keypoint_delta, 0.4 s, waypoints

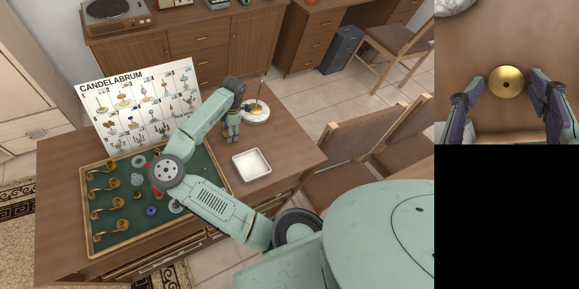R 65 743 558, 0 100 0, 32 0 -95, 68. Base. Camera 763, 1 83 55, 100 -2 0

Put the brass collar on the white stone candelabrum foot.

R500502500504499502495499499
